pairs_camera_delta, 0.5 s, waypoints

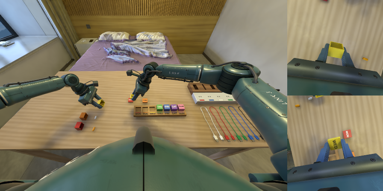R -59 4 584, -45 60 66, 0 -74 68, 35. L -271 54 605, 41 60 68, 0 75 -66, 35. Base. Head 0 48. Camera 549, 0 -67 -74

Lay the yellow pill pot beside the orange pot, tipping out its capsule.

R: position x=+94 y=-5 z=+55 rotation rx=+0.3 ry=+13.3 rz=-12.3 grip=-35 | L: position x=-22 y=+29 z=+32 rotation rx=-0.1 ry=-16.2 rz=+14.6 grip=-35
